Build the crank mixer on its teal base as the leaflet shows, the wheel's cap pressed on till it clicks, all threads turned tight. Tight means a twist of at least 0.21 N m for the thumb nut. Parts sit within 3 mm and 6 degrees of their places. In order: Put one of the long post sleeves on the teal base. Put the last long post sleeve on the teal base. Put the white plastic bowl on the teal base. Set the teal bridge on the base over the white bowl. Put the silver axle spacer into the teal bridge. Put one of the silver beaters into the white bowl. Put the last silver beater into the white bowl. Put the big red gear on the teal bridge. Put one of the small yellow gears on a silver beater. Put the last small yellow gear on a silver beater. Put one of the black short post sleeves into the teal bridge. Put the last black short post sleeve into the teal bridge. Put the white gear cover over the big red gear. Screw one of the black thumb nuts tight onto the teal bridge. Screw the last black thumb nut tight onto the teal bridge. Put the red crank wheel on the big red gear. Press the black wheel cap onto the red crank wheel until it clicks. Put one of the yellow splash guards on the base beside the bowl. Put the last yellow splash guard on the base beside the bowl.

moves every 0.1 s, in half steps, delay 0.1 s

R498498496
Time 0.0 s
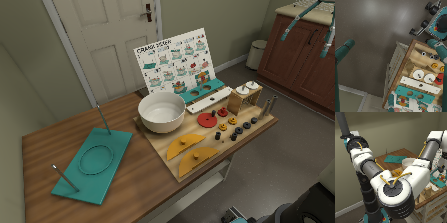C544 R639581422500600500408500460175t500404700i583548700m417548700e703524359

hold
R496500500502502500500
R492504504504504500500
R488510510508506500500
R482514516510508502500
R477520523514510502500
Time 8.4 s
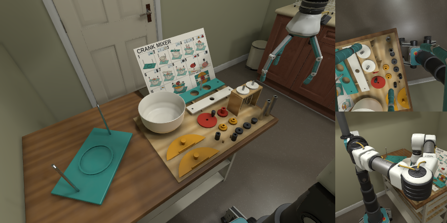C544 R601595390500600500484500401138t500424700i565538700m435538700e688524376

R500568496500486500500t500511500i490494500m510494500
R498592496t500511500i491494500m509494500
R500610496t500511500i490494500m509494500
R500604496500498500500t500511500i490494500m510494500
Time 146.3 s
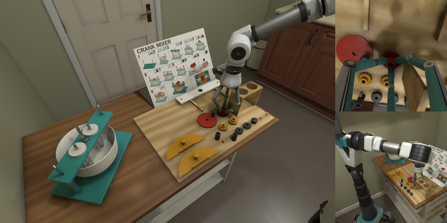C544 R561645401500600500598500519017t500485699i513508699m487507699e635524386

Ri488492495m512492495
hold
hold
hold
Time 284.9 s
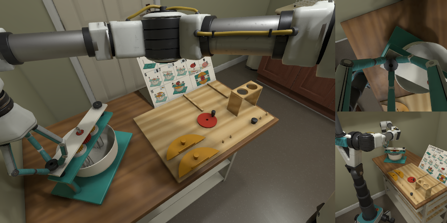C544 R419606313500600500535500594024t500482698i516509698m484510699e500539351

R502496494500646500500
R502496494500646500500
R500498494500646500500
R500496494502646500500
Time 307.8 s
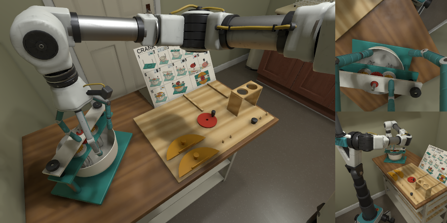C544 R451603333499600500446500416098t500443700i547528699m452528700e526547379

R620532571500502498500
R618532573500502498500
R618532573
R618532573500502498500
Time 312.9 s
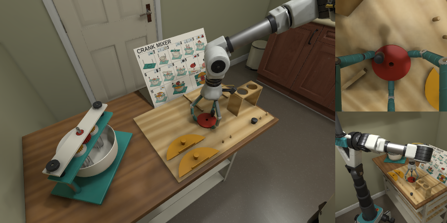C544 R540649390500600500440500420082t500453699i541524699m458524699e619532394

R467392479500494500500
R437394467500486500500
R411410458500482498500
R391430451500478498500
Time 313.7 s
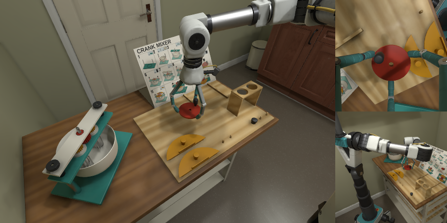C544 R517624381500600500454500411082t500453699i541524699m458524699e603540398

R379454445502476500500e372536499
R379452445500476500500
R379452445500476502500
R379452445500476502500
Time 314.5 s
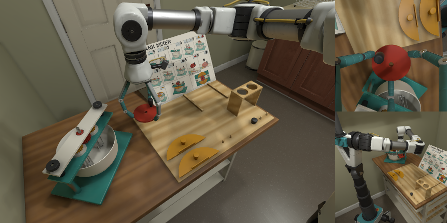C544 R476609364500600500480500402082t500453699i541524699m458524699e558548395

R379452445500476502500
R379452447500476502500
R379452447502474502500i482490497m516490498
R381454445502476502500
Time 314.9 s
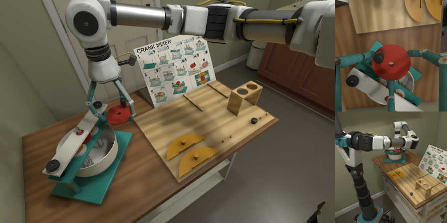C544 R455602356500600500494500400082t500453699i542523699m460524699e536546386

R383454445502476502500
R393466449500478502500
R407482458500480502500
R435510472
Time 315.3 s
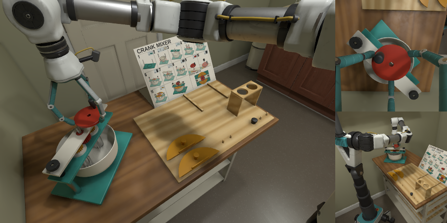C544 R435595348501600500508500400082t500453699i541524699m459524699e518539374

R464528483502492502500
R486528490
hold
hold
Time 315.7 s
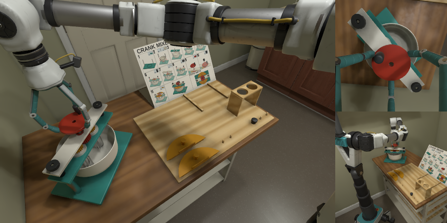C544 R426598344500600500515500401082t500453699i541524699m459524699e511539367

Ri482491498
hold
hold
hold
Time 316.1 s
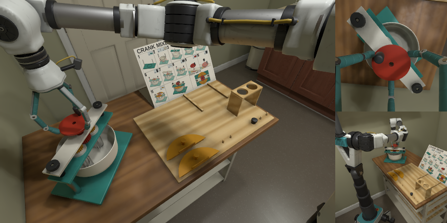C544 R426599344500600500515500401082t500453699i541524699m459524699e511539367

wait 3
R504500496500502500500
R504504496498504498500
R504508496498506498500
R502510496
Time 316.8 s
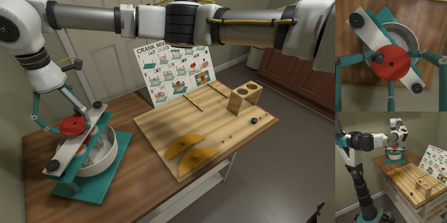C544 R426600344500600500513499401082t500453699i541524699m459524699e511539367

R502512496
R502512496
R502512496
R502512496
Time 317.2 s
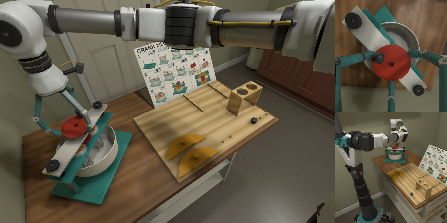C544 R426602344501600499512499401082t500453699i541524699m459524699e512541367

R502512496
R502512496
R502512498
R502512498
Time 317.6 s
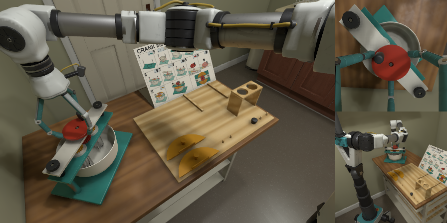C544 R426604344501600499512499401082t500453699i541524699m458524699e512542367

R502512498
R502510496t500506500i491494499m510495499
R502508496t500501500i499499500m501499500
Rt500499500i501500500m499500500
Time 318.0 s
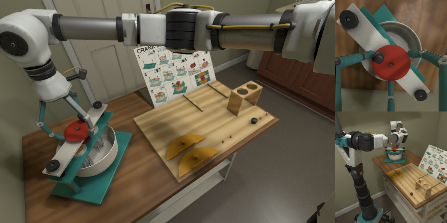C544 R426606344501600499512499401083t500452699i541524699m458524699e512543367

Rt500499500i501501500m499501500
Rt500498500i502501500m499501500
Rt500498500i502502500m498501500
Rt500492500i507504500m494504500
hold
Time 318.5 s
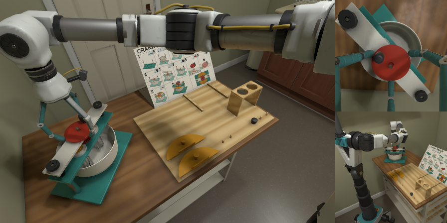C544 R426607344501600499512499401089t500449699i544526699m456525699e512543367

hold
R500472498
R502444498
R504416498
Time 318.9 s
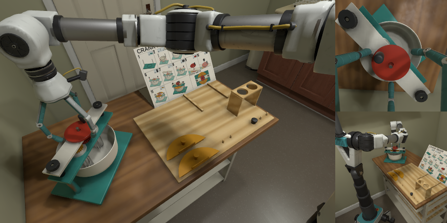C544 R426607344501600499512499401101t500443699i549529699m451528699e512543367

R514408500t500503500i498498500m502499500
R540430507500502498500t500509500i493495500m507496500
R568462514500504498500t500513500i490494500m510494500
R603496526502506498500t500512500i489494500m510494500e578504576
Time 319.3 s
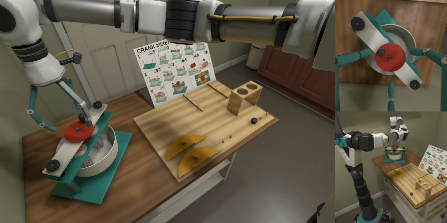C544 R428593344500600499512499401096t500446699i547527699m453527699e512537369

R623512529500508500500t500512500i489494500m510494500e598510588
R635520533500508500500t500512500i490494500m510494500
R639522533498508500500t500512500i490494500m510494500
R639522533500508498500t500512500i490494500m510494500
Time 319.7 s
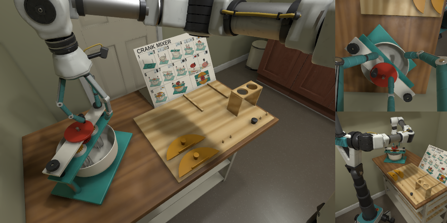C544 R449594350500600500507500400060t500465699i532518699m467519700e532539385

R639522533500508498500t500504500i496498500m509495500
R639522531500508498500t500504500i496498500m505498500
R639524531500510498500
R639524531500510498500t500507499i492495498m506497498
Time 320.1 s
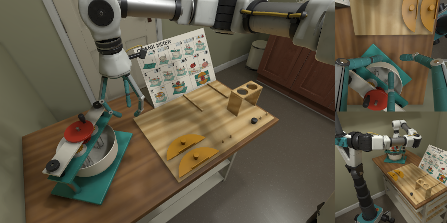C544 R469598355500600500503500400043t500472699i525515699m477513699e548541393

R637522533500508498500t500499500i499500500m501499500
R637522533498508498500t500504499i494496498m507495498
R637522533498508498500t500498501i502501501m498501501
R637522533500508498500
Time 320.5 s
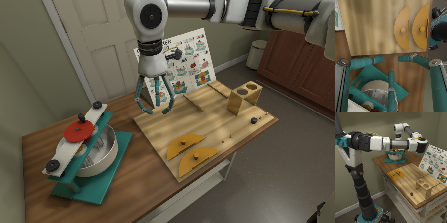C544 R495603361500600500497500400032t500477699i520511698m481511698e578541400

R637522531500508498500
R637522531500508498500
R639522531500508498500
R639522533500508498500
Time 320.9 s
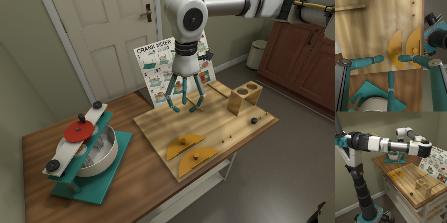C544 R515606366500600500493500400037t500475700i522513699m479513699e597537400

R639522533500508500500
R637522533500508500500
R637520533500508500500
R637520533500508500500
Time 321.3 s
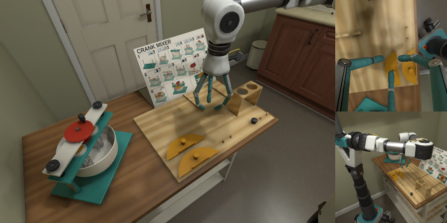C544 R541611372500600500488500401037t500475700i522513699m478513699e629521390

R637520533500508500500
R637522531500508500500
R637522533500510500500e594418402
R637522533500510500500e584428400
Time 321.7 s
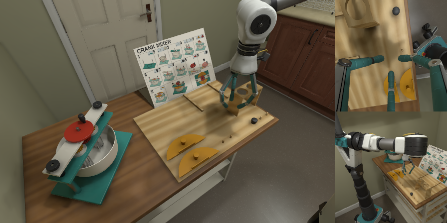C544 R564615378500600500483500401037t500475700i522513699m478513699e647505374

R633524533500508500500e570442406
R621538529500508500500
R601556524
R568586516
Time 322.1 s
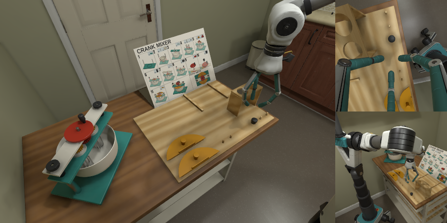C544 R583619383499600500479500402037t500475700i522513699m478513699e656498363

R536608509502502498500
R512608502e469548557
R500588500
R498552498
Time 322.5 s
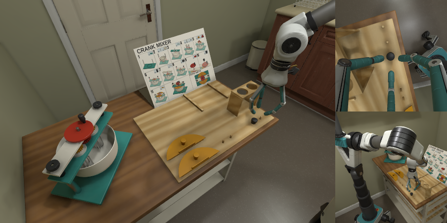C544 R593635385500600500477500403037t500475700i522513699m478513699e654500366

hold
R498504496500500500500
hold
hold
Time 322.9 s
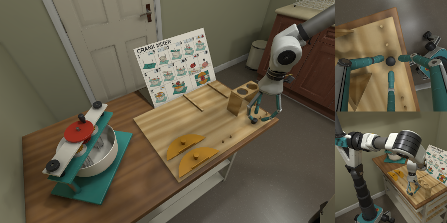C544 R593642385500600500477500403037t500475700i522513699m478513699e652504370

hold
R496508498
R494518498
R494526498
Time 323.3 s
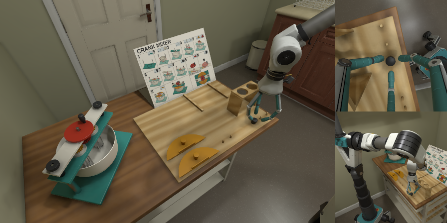C544 R592643385500600500477500403037t500475700i522513699m478513699e651505371

R494528498t500503500i498499500m502499500
R498520498t500509500i493496500m507496500
R498512498t500512500i490494500m510494500
Rt500502500i499499500m501499500
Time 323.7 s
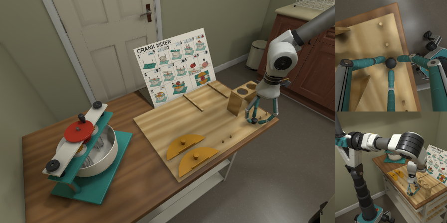C544 R592647385500600500477500403027t500481700i518510699m482510699e649507373

Rt500505498i494496498m506496498
Rt500509496i487493495m512493495
Rt500514495i482490493m517490493
hold
Rm516491494
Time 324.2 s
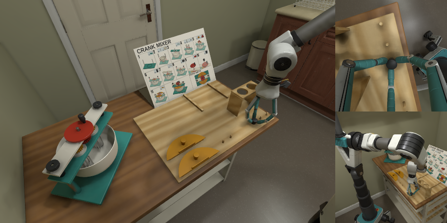C544 R592648385500600500477500403020t500485698i515509699m485508699e649507373

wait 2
Rt500511497
hold
R498498496
R496498496
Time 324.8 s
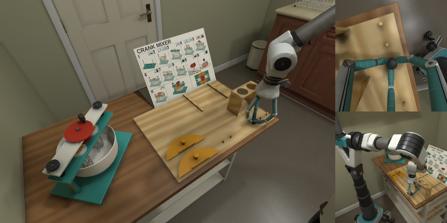C544 R592648385500600500477500403020t500485699i515509699m485508699e649507373

hold
hold
R498498498
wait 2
R500472498
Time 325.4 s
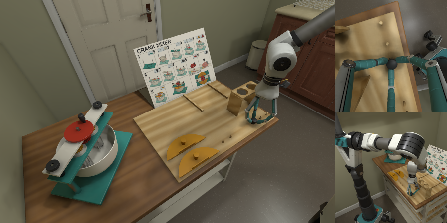C544 R591648385500600500477500403020t500485699i515509699m485508699e649507373

R500444498
R500406498e541458447
R498382494
R484376492500498500500
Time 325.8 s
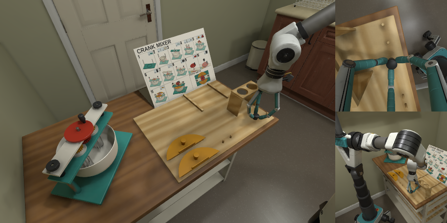C544 R591638385500600500477500403020t500485699i515509699m485508699e652503369

R466384487500494500500
R431410478500488500500
R401436470500482500500e477524537
R377458467498478500500
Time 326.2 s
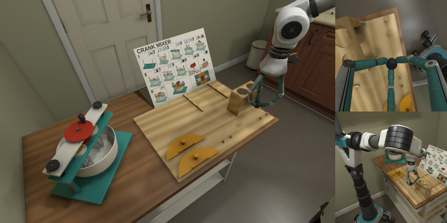C544 R585620383500600501481501402020t500485699i515509699m485508699e656497362

R367470465498476500500m517492494
R365474463500476500500
R363474463500476500500
R363472461500476500500
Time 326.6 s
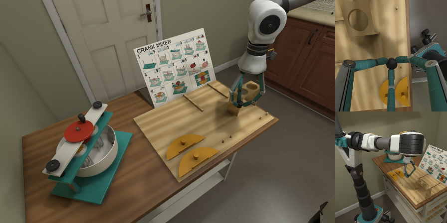C544 R561614378500600500496500400020t500485699i515508699m486509699e643509379

R363472461500476500500
R365472461500476500500
R365472461500476500500
R367472461500476500500
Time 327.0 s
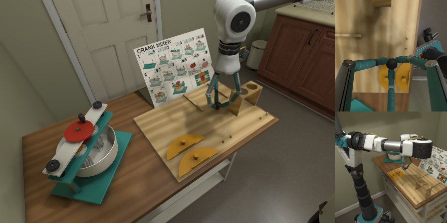C544 R541611373500600500509500400020t500485699i515508699m486509699e628521390

R367472461502474500500
R367472461502474502500e351564528
R367472459502474502500
R367472459500476502500
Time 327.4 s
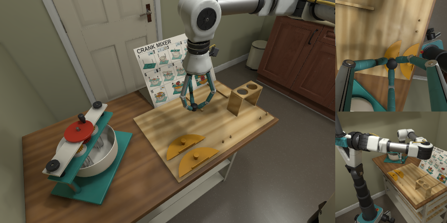C544 R518606367500600500523500403020t500485699i515508699m486509699e603536398

R367472459500476500500
R367472461500476500500
R369472461502476500500
R369472461502476502500i482492493m516491494
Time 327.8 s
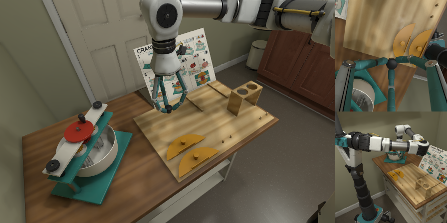C544 R493602361501600499538499408020t500485699i515508699m486509699e571543399

R369472461502476502500
R367472461500476502500
R367472461500476502500
R367470461500476502500
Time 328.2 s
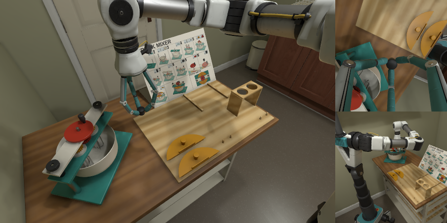C544 R470597355501600499551499414020t500485699i515509699m486509699e548544392

R369470461502476502500
R369472461502476502500
R369472461502476502500
R369472461502476502500
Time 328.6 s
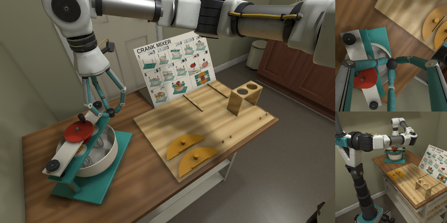C544 R451594351501600500561499421020t500485699i515509699m486509699e533541385

R373474463502476502500
R393486467500480504500
R417502474500484504500
R452526485
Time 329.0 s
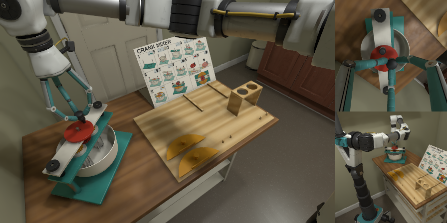C544 R429591345501600499571499430020t500485699i515509699m486509699e513535369

R478540493
R494536496502498502500
Rt500510497i483490493m517492494
hold
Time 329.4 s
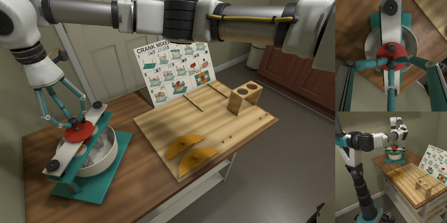C544 R425596344500600500573500431020t500485699i515509699m486509699e511536367

hold
hold
R502498498
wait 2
R504498496
hold
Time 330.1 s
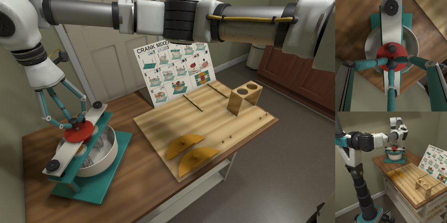C544 R425597344500600500573500432020t500485699i515508699m486509699e511537367

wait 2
R502498498
R502502498
R502506496
R502508496
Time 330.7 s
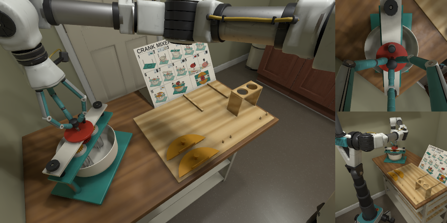C544 R426597344500600500573500432020t500485699i515508699m486509699e511537367

R502510496
R502510496
R502512498
R502512498
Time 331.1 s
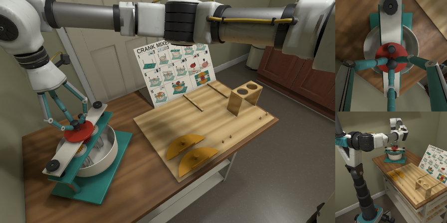C544 R426599344500600500573500432020t500485699i515508699m486509699e511538367

R502512498
R502510498
Ri482492493m516491494
hold
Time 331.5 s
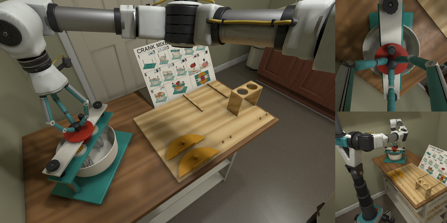C544 R426601344500600500573500432020t500485699i515508699m486509699e512539367

hold
Rt500513496i479489492m520490493
R502504496t500515495i477488490m523488491
R502510496t500516495i476487490
R502514496
